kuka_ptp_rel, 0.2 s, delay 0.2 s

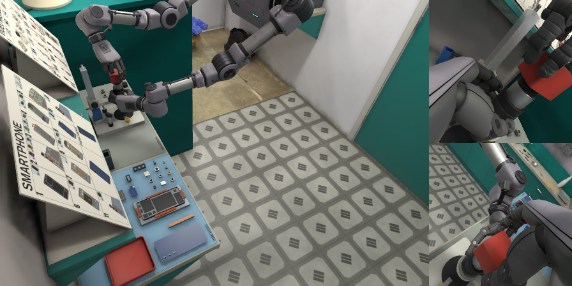R joints 63 -2 47 37 -110 -87, 644 -153 1100, 3 -2 -100, -20 98 -2, 70, tips 15 5 124, 24 89 125, 5 91 125, -11 40 66, -27 38 60. L joints 42 -17 40 71 -46 -10, 648 -146 1008, -12 -97 -23, -99 13 -2, 37, tips 15 -22 124, 23 -74 125, 5 -74 125, -12 -43 56, -28 -40 51. Torso joints 569. Base. Camera 977 945 1857, -43 -53 -73, -81 59 5

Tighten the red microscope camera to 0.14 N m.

R: PTP_REL {A1 1.22, A2 -0.15, A3 -2.45, A4 -0.55, A5 0.10, A6 -2.19}
R: GRIP(57.8)
R: SET_thumb({thumb_x 0.1, thumb_y 0.6, thumb_z 0.0})
R: SET_index({index_x -0.3, index_y -3.2, index_z 0.0})
R: SET_middle({middle_x 0.0, middle_y -2.9, middle_z 0.0})
L: GRIP(22.7)
